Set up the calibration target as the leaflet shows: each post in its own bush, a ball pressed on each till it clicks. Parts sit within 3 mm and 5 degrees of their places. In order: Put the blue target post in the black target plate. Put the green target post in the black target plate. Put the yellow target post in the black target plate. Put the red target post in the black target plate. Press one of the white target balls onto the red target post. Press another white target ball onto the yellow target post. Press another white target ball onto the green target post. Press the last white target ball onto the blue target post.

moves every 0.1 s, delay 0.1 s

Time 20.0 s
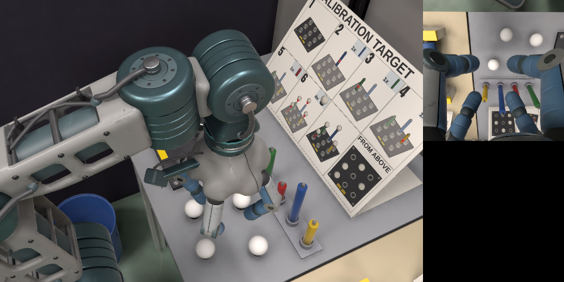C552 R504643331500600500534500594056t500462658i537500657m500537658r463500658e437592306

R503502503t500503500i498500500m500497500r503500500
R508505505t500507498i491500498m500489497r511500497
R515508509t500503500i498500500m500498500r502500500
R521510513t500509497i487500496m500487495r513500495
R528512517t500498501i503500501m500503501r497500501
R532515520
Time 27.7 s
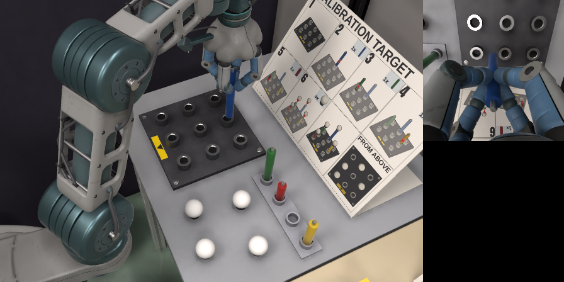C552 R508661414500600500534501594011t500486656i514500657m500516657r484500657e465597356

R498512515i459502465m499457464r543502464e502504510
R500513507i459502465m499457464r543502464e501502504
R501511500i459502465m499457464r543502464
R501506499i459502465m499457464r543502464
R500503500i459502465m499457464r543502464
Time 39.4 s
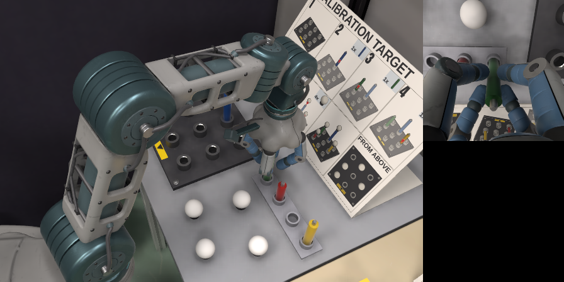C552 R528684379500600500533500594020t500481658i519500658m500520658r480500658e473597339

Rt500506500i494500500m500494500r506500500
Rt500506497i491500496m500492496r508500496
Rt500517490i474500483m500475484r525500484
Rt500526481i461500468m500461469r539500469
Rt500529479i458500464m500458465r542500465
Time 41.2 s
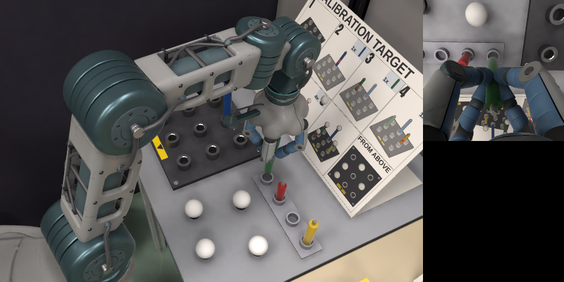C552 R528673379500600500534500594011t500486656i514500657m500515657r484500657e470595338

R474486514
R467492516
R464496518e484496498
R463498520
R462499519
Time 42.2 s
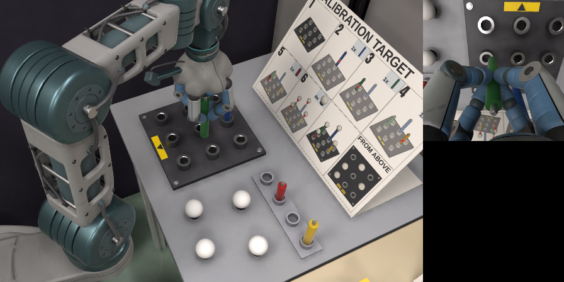C552 R493667399500600500534500594011t500486656i514500657m500515657r484500657e454591339

R483499537
R487501535
R490501534
R493501533
R497503530
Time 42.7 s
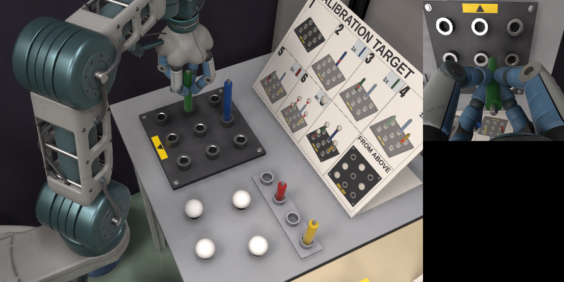C552 R484667420500600500534501594011t500486656i514500657m500515657r484500657e454593355

R499506525
R500510516
R500513508i459501465r542501465
R500512502
R499508500i459501465m499458464r542501465
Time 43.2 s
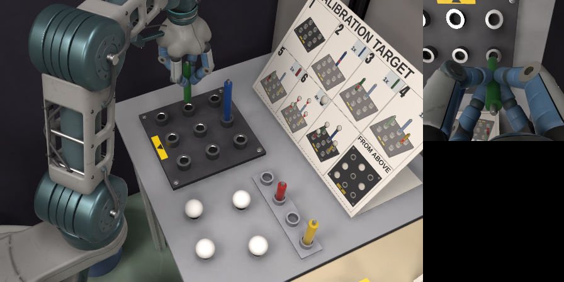C552 R484672427500600500534500594011t500486656i514500657m500515657r484500657e455595362

hold
R500501500
hold
R500500500
hold
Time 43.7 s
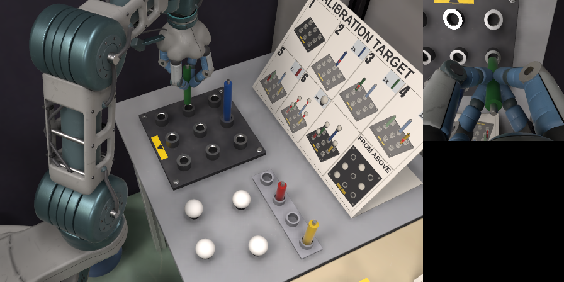C552 R484674427500600500534500594011t500486656i514500657m500515657r484500657e455595363

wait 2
R500501500
R500503499501500499500
R500505499501500498500
R499504499502500498500t500526483i459501465m499458464r542501465
R499504500502500498500
R499503500
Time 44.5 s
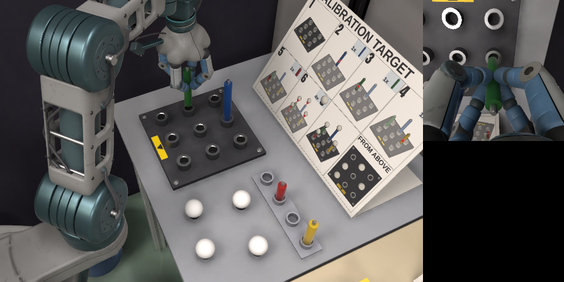C552 R484676427502600502534497594011t500486656i514500657m500515657r484500657e454595361

R499504499500500499500
R500504500
R500504500
R500504500
R500504500
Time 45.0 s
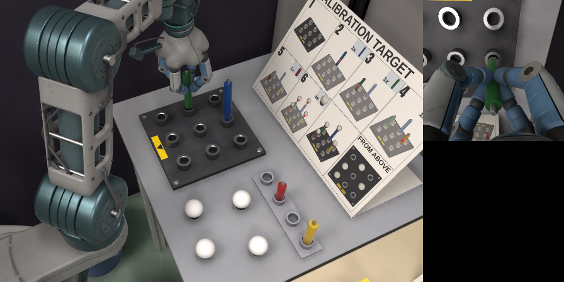C552 R484678427503600503534496594011t500486656i514500657m500515657r484500657e454595361

R500504500
R500504500e504502498
R500505500
R500505499
R500504500
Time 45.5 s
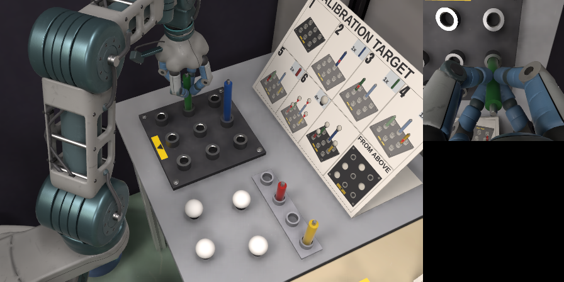C552 R484680427503600503534496594011t500486656i514500657m500515657r484500657e455595361

R500504500
R500505500
R500505500t500525484i459501465m499458464r542501464
R500504500i459501465m499458464r542501464
R501504499i459501465m499458464r542501464
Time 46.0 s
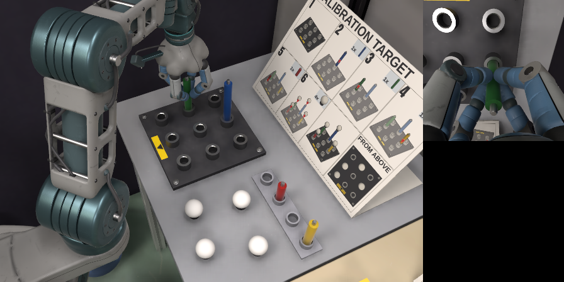C552 R484683427503600503534496594011t500486656i514500657m500515657r484500657e456596362

R501505499i459501465m499458464r542501464
Ri459501465m499458464r542501464
R500500500500500500500i459501465m499458464r542501464
Ri459501465m499458464r542501464
Ri459501465m499458464r542501464
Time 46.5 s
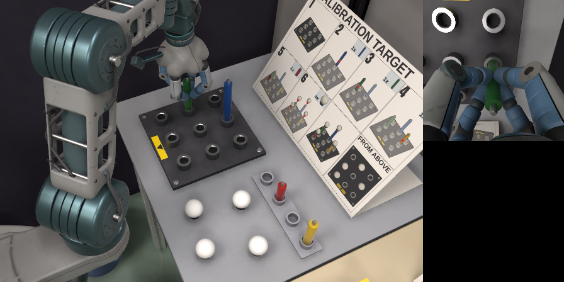C552 R484683427503600503534496594011t500486656i514500657m500515657r484500657e456596362

Ri459501465m499458464r542501464
Ri459501465m499458464r542501464
Ri459501465m498458464r542501464
Rt500518489i469501477m499468477r532501477
Rt500505498i490500495m500490495r510500495
Rt500499500i501500500m500501500r499500500
Rt500497500i503500500m500503500r497500500
Rt500495500i506500500m500505500r495500500
Rt500487500i514500499m500512499r488500499
Rr490500500
R500500500t500493500i508500500m500507500r494500500
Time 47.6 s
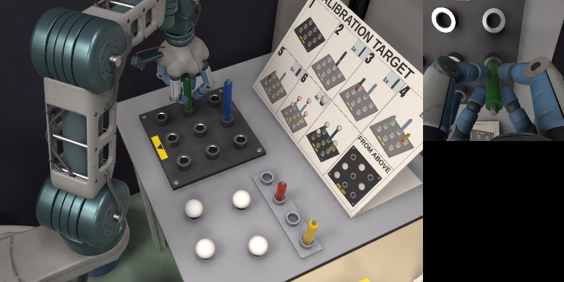C552 R484683427503600503534496594035t500473657i526500657m500527657r473500657e456596362

Ri502500500m500502500
hold
R500499500
R500494500
R500488500499500501500
R501479500498500502500
R501473501498500502500
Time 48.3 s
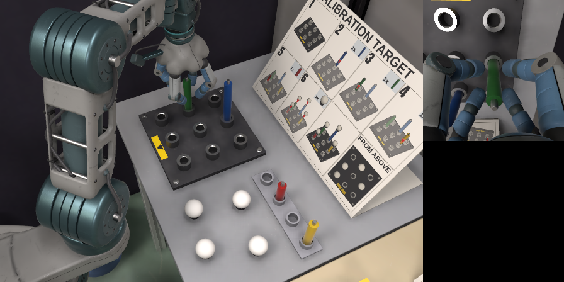C552 R484681427503600503534496594039t500471657i529500657m500529657r471500657e455595361

R500473501498500502500
R500478500
R500488500499500501500
hold
R500500500
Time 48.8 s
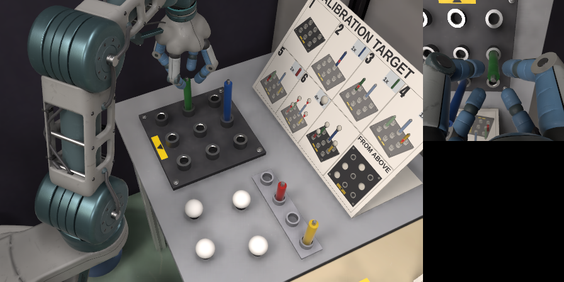C552 R484669427500600500534500594039t500471657i529500657m500529657r471500657e455595362

hold
hold
R500499500
R500498501
R500494501
R500490500
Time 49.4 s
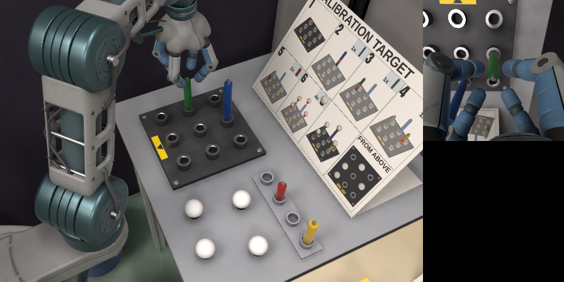C552 R484668427500600500534500594039t500471657i529500657m500529657r471500657e455595362

R500486499
R499483499
R501481497
R504479494
R509483487
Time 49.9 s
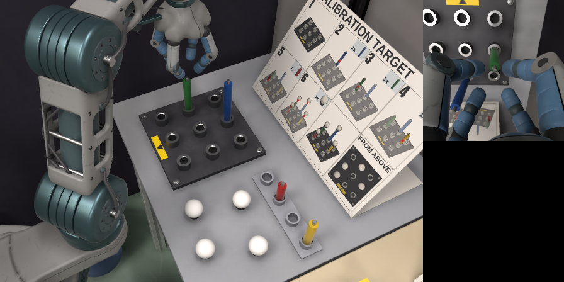C552 R485659426500600500534500594039t500471657i529500657m500529657r471500657e454594360

R513490481
R517496476
R519499473
R521500471
R523500469
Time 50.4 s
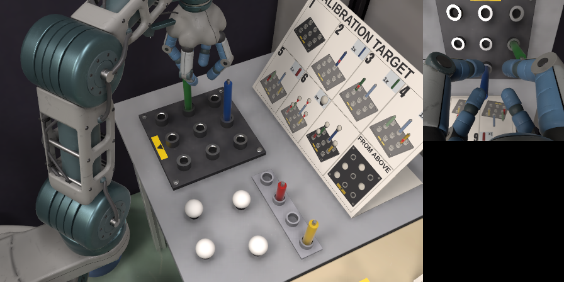C552 R494656413500600500533500594039t500471657i529500657m500529657r471500657e456593352

R524500468
R524500468
R524500467
R524501465e507500480
R525502464
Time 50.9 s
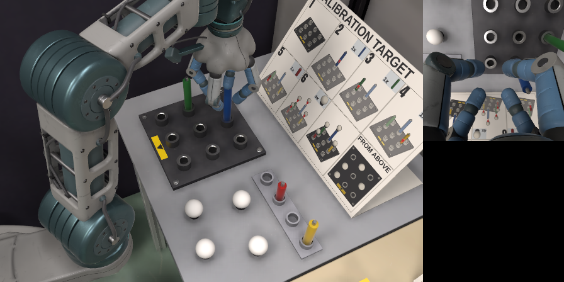C552 R506656396500600500534500594039t500471657i529500657m500529657r471500657e459592342

R526503463
R526505465
R525508465
R525509464
R524510465
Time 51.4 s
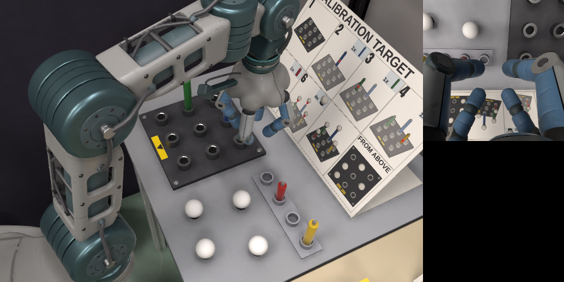C552 R520659377500600500533500594039t500471657i529500657m500529657r471500657e463593334

R524509465
R524508465
R524507464
R523508466
R522508468
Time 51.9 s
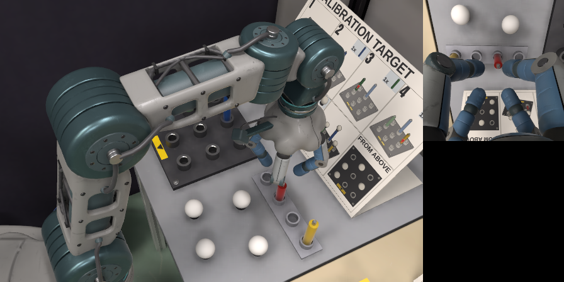C552 R533664359500600500533500594039t500471657i529500657m500529657r471500657e468594328

R522508470
R521508471
R520511473
R516515478
R510522486
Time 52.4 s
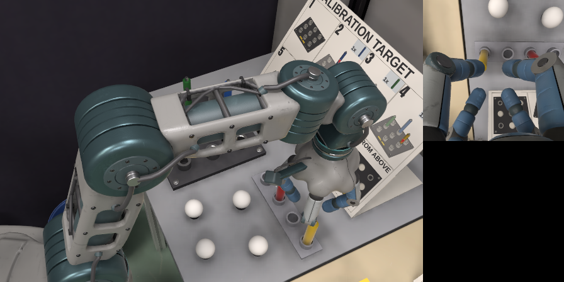C552 R544670344500600500534500594039t500471657i529500657m500529657r471500657e475596324

R504526493e507503494
R500526496
R499523498
R500520501
R500517502
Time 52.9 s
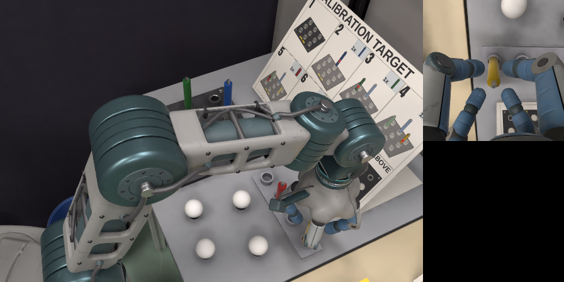C552 R545682342500600500534500594039t500471657i529500657m500529657r471500657e478598322

R500514501
R500510500
R500507500
R499504500
hold
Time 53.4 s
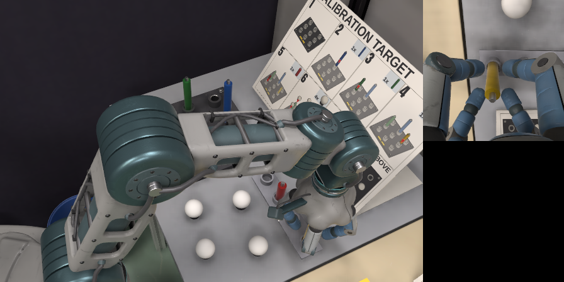C552 R545687342500600500534500594039t500471657i529500657m500529657r471500657e480598323

hold
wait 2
R501500500t500507497i488500495m500488495r513500495
Rt500503500i497500500m500497500r503500500
Rt500509497i485500494m500485494r515500494
Rt500497502i504500502m500504502r497500502
